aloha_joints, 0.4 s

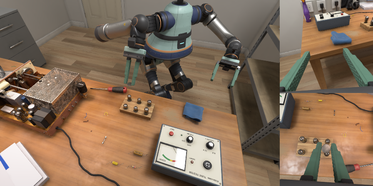R joints 117 85 -91 108 68 -100 -119, 424 -525 157, 40 -41 -82, -72 -69 0, 22. L joints 60 20 -57 95 -125 42 6, 562 -92 94, 52 -79 -33, -84 -54 -1, 80. Torso joints 127. Camera 838 -695 574, -60 32 -74, 46 89 1
[1.050, 0.342, -0.992, 1.659, -2.180, 0.729, 0.103, 1.00, 2.043, 1.481, -1.582, 1.880, 1.182, -1.738, -2.069, 0.27, 0.127]

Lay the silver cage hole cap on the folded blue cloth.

[1.050, 0.343, -0.992, 1.659, -2.178, 0.728, 0.103, 1.00, 2.087, 1.254, -1.751, 1.901, 1.232, -1.639, -1.890, 0.00, 0.127]
